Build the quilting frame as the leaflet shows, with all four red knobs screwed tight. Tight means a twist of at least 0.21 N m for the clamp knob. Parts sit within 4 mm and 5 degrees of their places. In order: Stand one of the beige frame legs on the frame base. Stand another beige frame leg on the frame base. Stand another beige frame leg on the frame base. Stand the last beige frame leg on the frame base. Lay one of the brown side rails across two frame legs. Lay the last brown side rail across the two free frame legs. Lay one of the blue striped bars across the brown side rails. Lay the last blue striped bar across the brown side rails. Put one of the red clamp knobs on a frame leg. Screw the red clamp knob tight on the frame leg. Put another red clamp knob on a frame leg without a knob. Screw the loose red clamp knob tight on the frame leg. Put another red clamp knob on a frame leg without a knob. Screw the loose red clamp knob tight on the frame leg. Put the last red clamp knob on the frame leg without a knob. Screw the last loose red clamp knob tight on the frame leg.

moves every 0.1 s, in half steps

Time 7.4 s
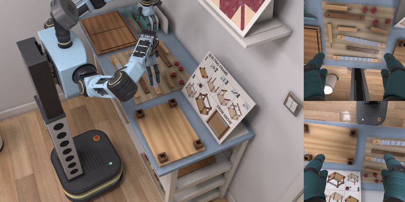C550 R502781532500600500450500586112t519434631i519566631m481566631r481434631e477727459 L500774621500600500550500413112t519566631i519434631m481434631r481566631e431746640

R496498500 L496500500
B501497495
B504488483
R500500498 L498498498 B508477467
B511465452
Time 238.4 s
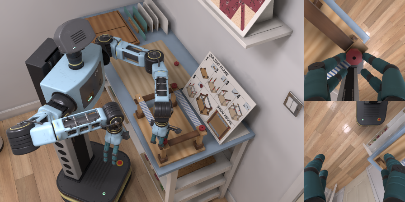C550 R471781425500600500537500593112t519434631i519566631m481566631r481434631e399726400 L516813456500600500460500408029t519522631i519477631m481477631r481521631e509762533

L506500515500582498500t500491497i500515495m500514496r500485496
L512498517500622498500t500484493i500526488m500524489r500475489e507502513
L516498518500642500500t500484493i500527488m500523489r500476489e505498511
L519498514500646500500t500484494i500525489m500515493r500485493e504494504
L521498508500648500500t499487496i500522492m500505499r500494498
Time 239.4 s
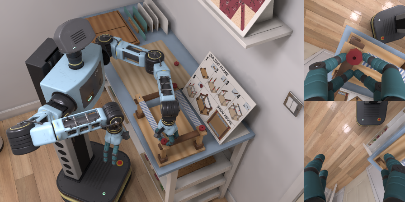C550 R471781425500600500537500593112t519434631i519566631m481566631r481434631e399726400 L524813458500600500431500573025t519520631i519479631m481491628r481506627e509763533

L510498483498650500500t500496499i500507498m500493502r500506502e485494472
L506498481500648498500t500497499i500506498m500493502r500507502e483498470
Re504500500 L500498480500648498500i500505499e481500470
L496498479500648498500e481502474
L490500481498648500500t500494499i500509498m500502500r500499500e484502476
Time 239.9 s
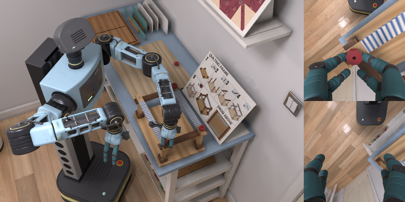C550 R471781425500600500537500593112t519434631i519566631m481566631r481434631e399725400 L525813453500600500532500595026t519521631i519479631m481484630r481513629e506762528

L486498482498650500500t500491498i500514496m500507498r500493498e484498476
L481498486500648500500t500490497i500516495m500509497r500491497
L479498490500648498500t500492497i500513495m500505498r500495498
L477498493500648498500t500494498i500509497m500498500r500501500
L476498499500648500500t500496499i500507498m500494502r500506502
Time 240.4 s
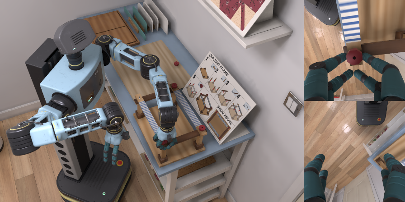C550 R471781425500600500537500593112t519434631i519566631m481566631r481434631e398726401 L522813450500600500596500527025t519521631i519479631m481491628r481507627e504763525

L475498505500648500500t500497499i500506498m500493502r500507502e504498504
L477498510500648500500r500505502e507494511
L476498514500648500500t500495499i500508498m500499501r500501501
L480498518500648500500t500493498i500511497m500504499r500497499
L483498522500648500500t500492498i500513496m500507498r500493498
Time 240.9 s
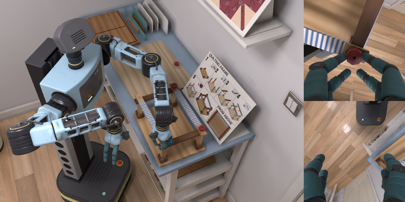C550 R471781425500600500537500593112t519434631i519566631m481566631r481434631e399725400 L517813452500600500561500421025t519521631i519479631m481486629r481511629e505762527

L490498519500614500500t500496499i500506498m500502499r500498499
L495498513500568500500t500501500i500499500m500496501r500503501
Lt500503500i500497500m500493501r500507501
L498498504t500505500i500495500m500491501r500509501
Lt500509500i500492500m500488501r500515501
